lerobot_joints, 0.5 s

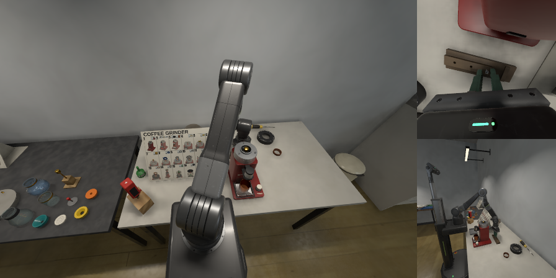R joints 23 63 84 0 33 139, 512 -260 45, 0 0 -100, -31 95 0, 18. Torso joints 535. Base. Camera -88 -8 817, 69 -6 -73, -8 -100 0
{"j1.pos": 22.7, "j2.pos": 62.6, "j3.pos": 84.2, "j4.pos": 0.0, "j5.pos": 32.9, "j6.pos": 139.2, "grip.pos": 16, "t1.pos": 534.8, "forward.pos": 0.0, "left.pos": 0.0, "turn_left.pos": 0.0}

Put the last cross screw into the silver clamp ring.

{"j1.pos": 22.6, "j2.pos": 63.4, "j3.pos": 83.9, "j4.pos": -0.1, "j5.pos": 32.3, "j6.pos": 139.3, "grip.pos": 16, "t1.pos": 534.8, "forward.pos": -0.1, "left.pos": -0.1, "turn_left.pos": 0.0}
